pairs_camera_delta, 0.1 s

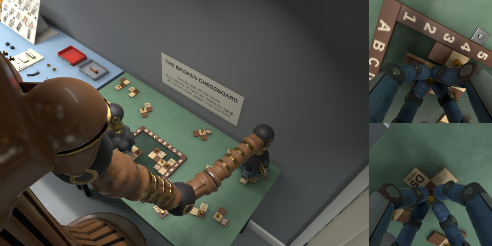R 294 224 1337, -3 64 77, -83 -45 34, 15, tips 0 -17 179, 20 0 179, 0 18 179, -18 0 179. L -290 143 1370, -3 64 77, -54 -66 53, 7, tips 0 13 178, 13 0 178, 0 -14 178, -13 0 178. Base. Camera 1202, 3 -64 -77

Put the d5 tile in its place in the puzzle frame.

R: position x=+0 y=+7 z=+9 rotation rx=+0.0 ry=+0.3 rz=+0.4 grip=-10 thumb thumb_x=+0 thumb_y=+5 thumb_z=-1 index index_x=-6 index_y=+0 index_z=-1 middle middle_x=+0 middle_y=-5 middle_z=-1 ring ring_x=+5 ring_y=+0 ring_z=-1 | L: position x=+0 y=+6 z=+6 rotation rx=+0.0 ry=-0.1 rz=+0.1 grip=-7 thumb thumb_x=+0 thumb_y=-10 thumb_z=-6 index index_x=-16 index_y=-2 index_z=-9 middle middle_x=+1 middle_y=+17 middle_z=-10 ring ring_x=+16 ring_y=-2 ring_z=-10 | base forward=+0 left=+0 turn_left=+0.0
